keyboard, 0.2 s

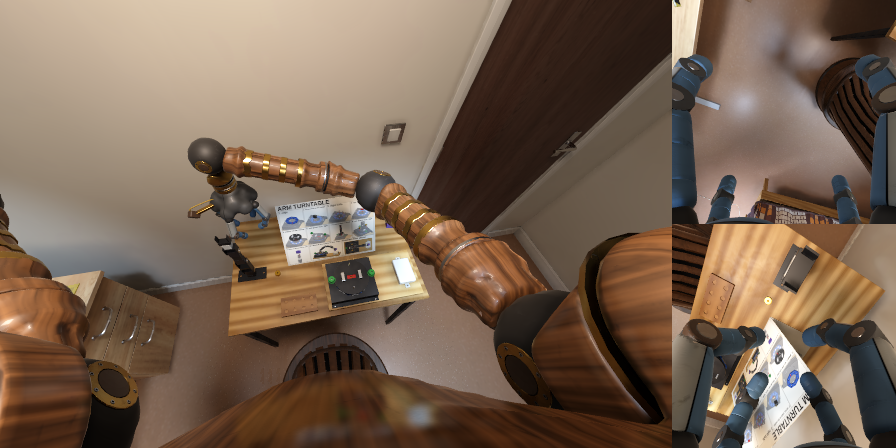R -294 634 416, 1 100 -1, 11 1 99, 65, tips 0 -42 179, 42 0 179, 0 42 179, -42 0 178. L -658 567 -195, 1 100 0, 19 -1 98, 195, tips 0 110 179, 110 0 179, 0 -110 179, -110 0 179. Base. Camera 987, 0 84 55, 100 0 0

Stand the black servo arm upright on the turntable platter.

R> a36 r24 s18 q7
